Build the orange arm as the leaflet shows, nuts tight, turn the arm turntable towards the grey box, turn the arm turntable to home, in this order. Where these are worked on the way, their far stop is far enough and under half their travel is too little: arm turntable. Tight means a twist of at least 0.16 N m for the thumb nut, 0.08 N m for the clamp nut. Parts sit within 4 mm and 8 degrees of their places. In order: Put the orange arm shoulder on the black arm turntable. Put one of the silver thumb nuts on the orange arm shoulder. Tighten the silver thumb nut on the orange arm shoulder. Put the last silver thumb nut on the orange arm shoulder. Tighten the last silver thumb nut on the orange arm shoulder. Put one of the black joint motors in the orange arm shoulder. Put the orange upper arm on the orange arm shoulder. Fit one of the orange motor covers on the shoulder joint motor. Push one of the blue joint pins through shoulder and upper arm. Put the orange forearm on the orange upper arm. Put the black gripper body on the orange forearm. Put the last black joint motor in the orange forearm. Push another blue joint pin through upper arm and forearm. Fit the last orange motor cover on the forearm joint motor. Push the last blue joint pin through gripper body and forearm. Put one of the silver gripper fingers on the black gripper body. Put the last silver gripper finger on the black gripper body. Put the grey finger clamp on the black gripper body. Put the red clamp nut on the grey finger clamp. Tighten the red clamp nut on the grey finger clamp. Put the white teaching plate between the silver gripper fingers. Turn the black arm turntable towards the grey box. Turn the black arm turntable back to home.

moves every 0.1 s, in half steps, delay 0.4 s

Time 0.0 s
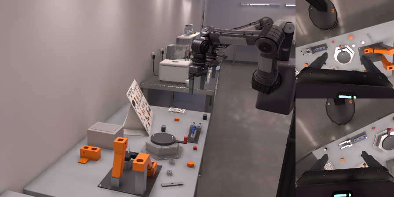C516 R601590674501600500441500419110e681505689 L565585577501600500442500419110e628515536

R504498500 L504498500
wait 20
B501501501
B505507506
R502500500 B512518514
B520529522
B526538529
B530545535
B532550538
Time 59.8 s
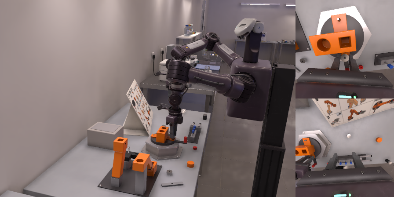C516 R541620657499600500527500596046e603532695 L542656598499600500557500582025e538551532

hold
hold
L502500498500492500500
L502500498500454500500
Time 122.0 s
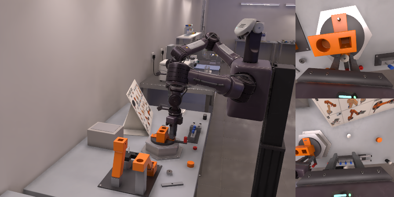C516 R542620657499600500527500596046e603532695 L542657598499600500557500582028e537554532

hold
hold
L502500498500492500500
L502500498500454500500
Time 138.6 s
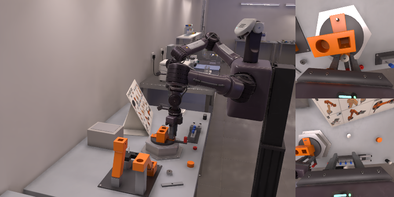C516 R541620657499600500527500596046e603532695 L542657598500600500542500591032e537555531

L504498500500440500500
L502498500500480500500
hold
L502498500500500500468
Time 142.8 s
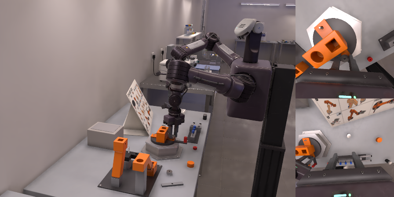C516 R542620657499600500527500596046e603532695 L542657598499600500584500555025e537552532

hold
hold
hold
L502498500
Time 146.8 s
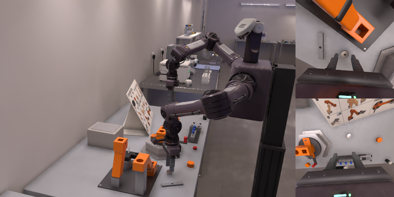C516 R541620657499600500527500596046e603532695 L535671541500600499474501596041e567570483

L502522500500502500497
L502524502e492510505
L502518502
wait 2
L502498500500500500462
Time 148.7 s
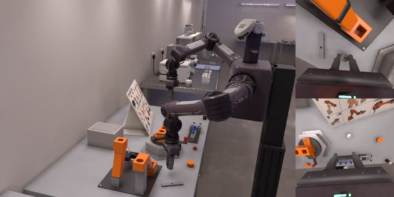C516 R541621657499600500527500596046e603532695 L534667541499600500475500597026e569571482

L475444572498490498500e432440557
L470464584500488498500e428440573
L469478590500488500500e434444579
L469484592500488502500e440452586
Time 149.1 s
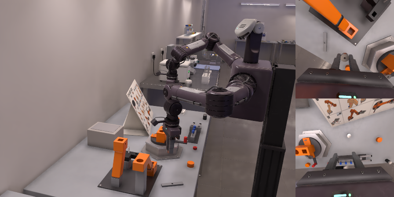C516 R542620657499600500527500596046e603532695 L533648546499600500472499596026e569568482

L471486590502488502500e449454591
L471486590502488500500e457462591
L475490592502488500500e461480591
L481498593500488500500e465494592
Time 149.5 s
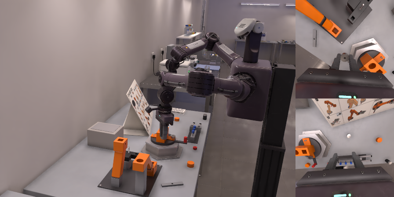C516 R541621657499600500527500596046e603532695 L525641564500600499464501593026e554554496

L485504595500488502500e469500594
L491512590502488502500e473506590
L495530572502492500500
L496546550502496500500
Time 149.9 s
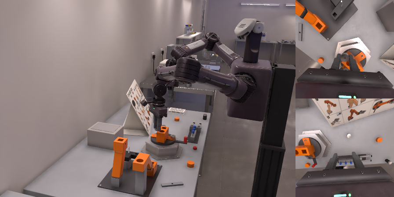C516 R541621657499600500527500596046e603532695 L519639585500600500455500589026e544546516

L498548524
L500538506500498502500
L504520498
hold
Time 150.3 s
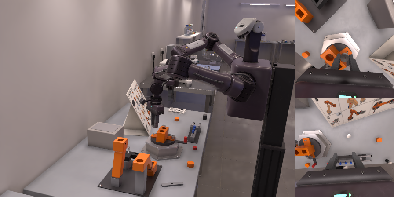C516 R542621658499600500527500596046e603531695 L516645603500600500449500586026e538548535

L502498498
hold
hold
hold
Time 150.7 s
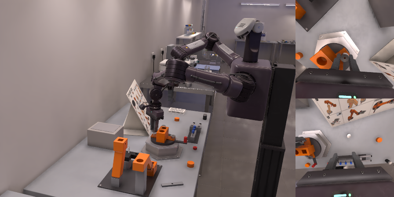C516 R541621657499600500527500596046e603531695 L516652605499600500448500585026e536552539

L502500498
L502502498
hold
L504502500
L504504500
L504504500
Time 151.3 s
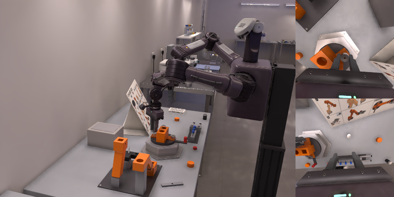C516 R541620657499600500527500596046e603531695 L516652605499600500448500585026e536552539

L502504500
hold
L502502498
L502504498
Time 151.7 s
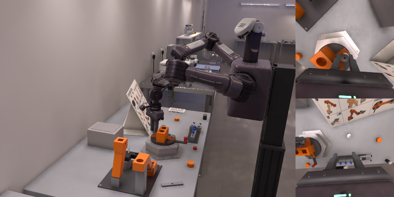C516 R541620657499600500527500596046e603531695 L516653605499600500448500585026e536553539

L502504500
L502502500
L502502500
L502504498
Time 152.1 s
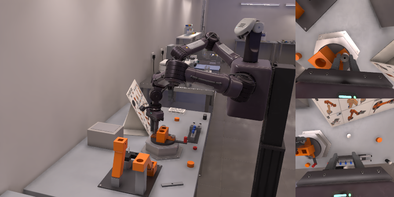C516 R541620657499600500527500596046e603531695 L516654605499600500448500585026e536553540

L502504498
L502502500
L502504500
L502506500
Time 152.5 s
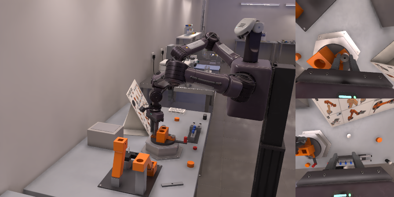C516 R541620657499600500527500596046e603531695 L516655605499600500448500585026e536554540

L502498500
hold
hold
hold
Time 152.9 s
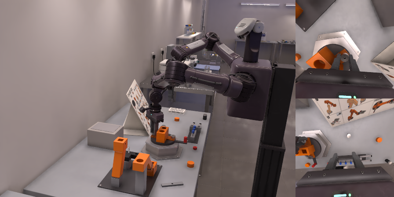C516 R542620657499600500527500596046e603531695 L516655605499600499448500585025e536554540

hold
hold
L502498500500544500507
L502500500500590500500
L502500500500604500500
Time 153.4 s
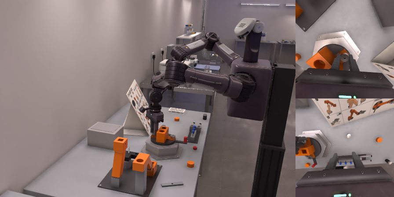C516 R542621657499600500527500596046e603531695 L516655605499600499448500585025e536554540

L502500500500606500500e507474517
L502500498500606500500e505482512
L502500498500606500500e501494508
L502500498500606502500e500500504
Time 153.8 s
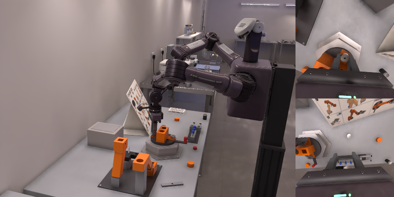C516 R542620657499600500527500596046e603531695 L516655605499600500489500599025e536553541

L502500498500598502514e498502504
L502500498500560500506e498502506
L502498500500514500500e500504506
L504498500500458500500
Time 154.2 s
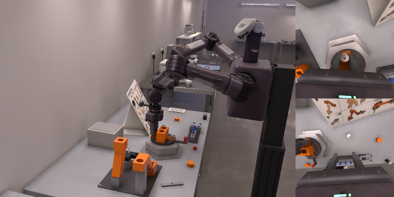C516 R541620658499600500527500596046e603531695 L516655605499600500566500575025e537549542

L504496500500414500500
L504498498500396500500
L502500498500394500500
L500500500500394500500e494522498
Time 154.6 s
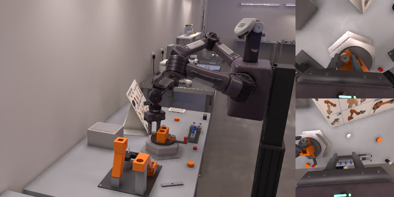C516 R542621657499600500527500596046e603531695 L516656605499600500585501552039e537549542

L502498500500394500500e496520498
L504498498500394500500e496522496
L502500498500402500500e496522498
L502500500500440500500
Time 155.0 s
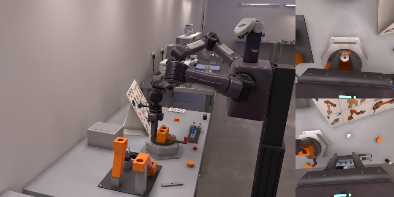C516 R541620657499600500527500596046e603531695 L516656605499600500523500597031e536554540

L502500500500480500500
hold
L502498500500500500491
hold
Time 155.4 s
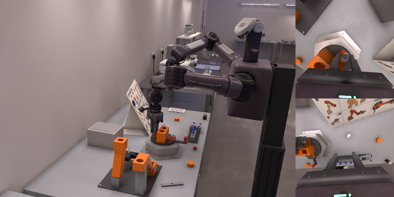C516 R541620657499600500527500596046e603531695 L516656605500600500451500587031e535559538

hold
hold
hold
hold
L502498498500508502495
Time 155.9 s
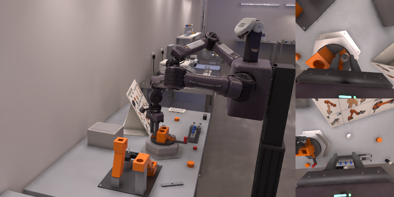C516 R542621657499600500527500596046e603531695 L516656605500600500447500585031e535559538

L502498500500546502500
L502498500500586500500
L502498500500602500500
L502498500500606500500e505476512
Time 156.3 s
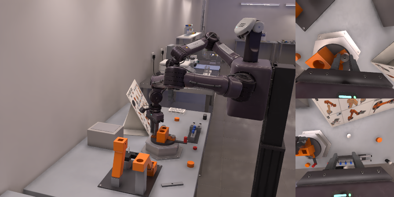C516 R541620657499600500527500596046e603531695 L516656605500600500448500586026e535559538

L502498500500606500500e505472514
L502498500500606500500e505476514
L502498500500606500500e505476514
L502498498500598502515
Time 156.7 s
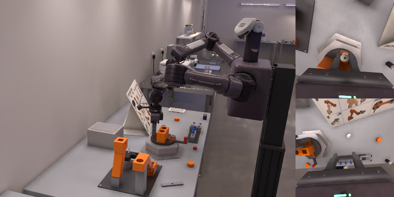C516 R542620657499600500527500596046e603531695 L516656605499600500510500599026e535557539

L502498498500560500505
L502498498500520500500
hold
L504498500
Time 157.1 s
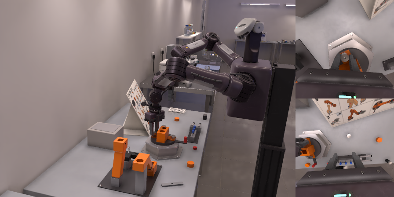C516 R541620657499600500527500596046e603532695 L516656605499600500579500561026e537551542

L504498500
hold
hold
hold
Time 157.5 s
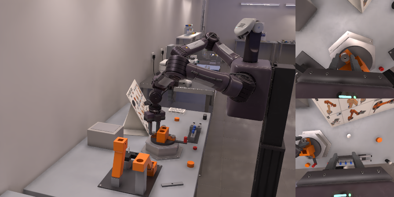C516 R541621657499600500527500596046e603531695 L516656605499600501589500546031e537549542

L502498498500454500500
L502498498500408500500
L502500498500396500500
L502500500500396500500e494522498
L502498500500394500500e496520498
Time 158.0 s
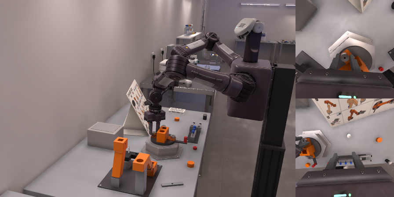C516 R541620657499600500527500596046e603531695 L516656605499600500586500551031e537549542

L502498500500394500500e496524496
L502500498500394500500e496526496
L502498500500402500500e496522498
L502498500500440500500e498512502
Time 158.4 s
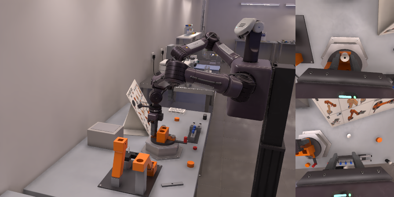C516 R541620657499600500527500596046e603531695 L516656605499600500523500597031e536554540

L502498500500480500500
hold
L502498500500500500491
hold
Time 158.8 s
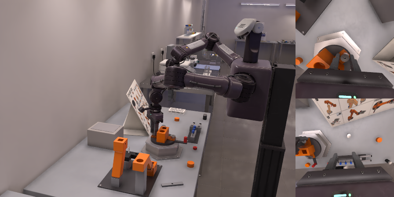C516 R541620657499600500527500596046e604532695 L516656605500600500451500587031e535559538

hold
hold
hold
hold
L502500498500508500500
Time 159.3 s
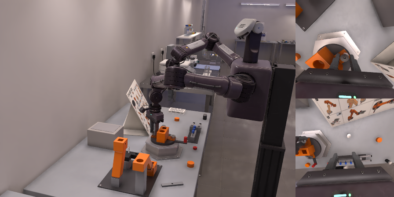C516 R541620657499600500527500596046e604532695 L516656605500600500447500585031e535559538

L502500500500546500500
L502500500500586502500
L502500500500602502500
L502500500500606500500e503476514
L502500500500606500500
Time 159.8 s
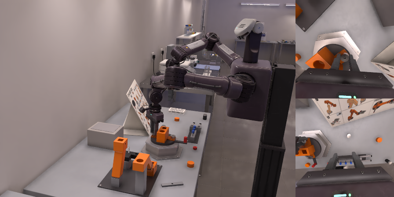C516 R542620657499600500527500596046e603532695 L516656605500600500450500586026e535559538

L502500498500606500500
L502500498500606500500
L502500498500598502515
L502500498500560502505
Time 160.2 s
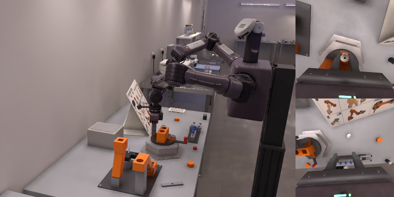C516 R542620657499600500527500596046e603532695 L516656605500600500521500598026e536555540

hold
L502498498500502500500
L502498500500500500500
hold
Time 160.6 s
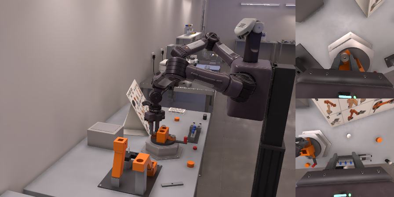C516 R542621657499600500527500596046e603531695 L516656605499600501584500554026e537550542

L502498500500492500500
L502498500500454500500e498506504
L502498500500414500500
L502498498500398500500
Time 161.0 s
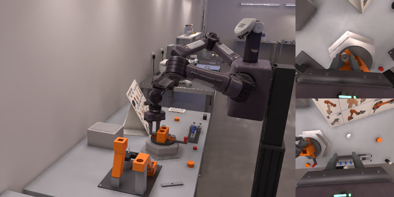C516 R541621657499600500527500596046e603531695 L516656605499600501589500546031e537550542

L502500498500394500500
L502500500500394500500
L502498500500394500500e496522498
L502498498500394500500e496518498
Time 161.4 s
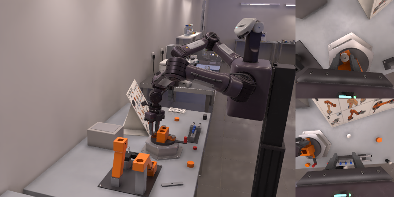C516 R542620657499600500527500596046e603531695 L516656605499600500568500574031e536551541

L502498498500402500500e496520498
L504500500500440500500
hold
L502498500500498500500
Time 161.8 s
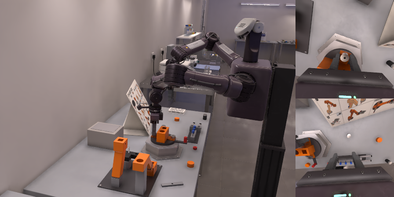C516 R541621657499600500527500596046e603531695 L516656605500600500492500600031e535557539

L502498500500500500492
hold
hold
hold
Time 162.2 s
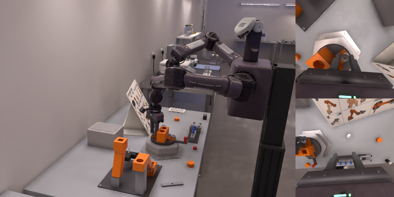C516 R541621657499600500527500596046e603531695 L516656605500600500448500585031e535560538

L502498498500508500500
L502498498500546502500
L502498498500586502497
L502498498500602500500e503478512
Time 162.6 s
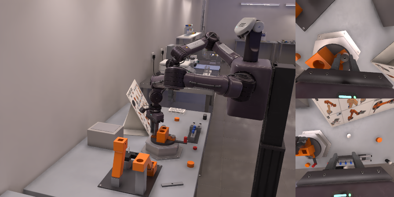C516 R542620657499600500527500596046e603531695 L516656605500600500448500585025e535560538

L502498500500606500500e505476516
L502498500500606500500e505478516
L502498500500606500500e505478514
L502498500500606502500e505476516
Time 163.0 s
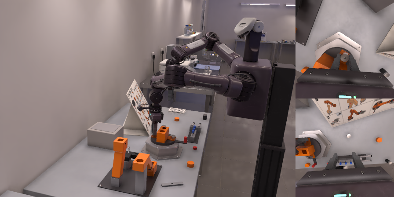C516 R542621657499600500527500596046e603531695 L516656605499600500490500599025e535558538

L502498500500598502506
L502498500500560500500
L502498500500520500500
hold
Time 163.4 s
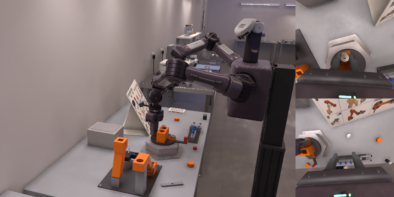C516 R541620657499600500527500596046e603532695 L516656605500600500566500575025e536552541

hold
hold
L502500498500454500500
L502500498500408500500
